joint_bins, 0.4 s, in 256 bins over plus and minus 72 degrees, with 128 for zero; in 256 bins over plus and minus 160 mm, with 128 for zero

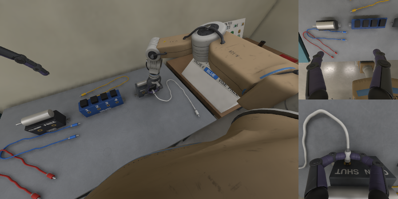R joints 91 20 -114 66 -69 10 49, 467 -250 36, -1 0 -100, 1 100 0, 8, tips 0 -13 129, 0 11 130. L joints 142 3 -146 67 -69 66 -130, 453 228 367, 0 0 -100, 0 -100 0, 126, tips 0 75 146, 0 -74 147. Torso joints 568. Base. Head -26 54. Camera 84 -32 567, 52 -26 -81, -44 -90 0

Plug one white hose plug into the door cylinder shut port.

128 126 127 122 128 130 125 0 128 128 128 128 128 128 128 128 128 128 128 128 128 255 128 128 128 128 128 128 128 128 128 128 128 128
